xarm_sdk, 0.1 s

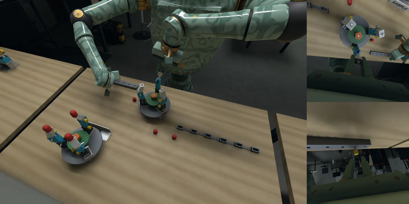R 316 -354 69, -71 -42 -57, 51 -86 0, 21. L 357 -38 207, 0 -24 -97, 2 -97 24, 19. Base. Camera 825 109 615, -58 -23 -79, -35 94 -2
right.set_servo_cartesian([315.9, -353.6, 68.6, -179.8, 55.1, 30.9])
right.set_gripper_position(166)
left.set_servo_cartesian([357.5, -37.8, 206.8, 166.4, 0.3, 1.0])
left.set_gripper_position(145)
base.move(0.0, 0.0, 0.0)

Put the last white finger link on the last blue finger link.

right.set_servo_cartesian([315.8, -353.1, 68.5, -180.1, 54.7, 30.5])
left.set_servo_cartesian([357.5, -41.7, 200.4, 166.2, 0.3, 1.1])
left.set_gripper_position(0)
base.move(0.1, -0.1, 0.0)
